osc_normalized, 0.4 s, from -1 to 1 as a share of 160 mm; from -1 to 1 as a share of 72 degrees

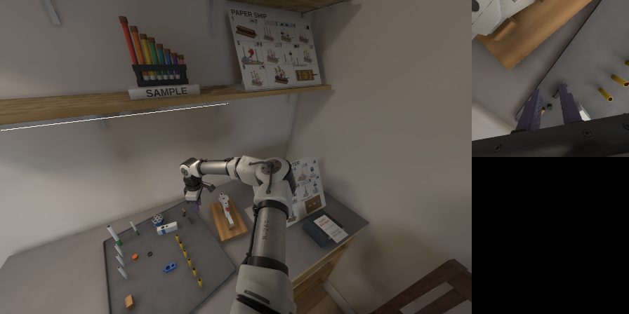R 777 180 110, 0 0 -100, -100 5 0, 26. Base. Head 0 31. Camera 260 0 699, 85 0 -52, 0 -100 0

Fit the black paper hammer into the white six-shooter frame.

[0.024, 0.261, -0.063, -0.002, 0.002, -0.458, 0.52, 0.000, 0.000, 0.000, 0.000, 0.000]
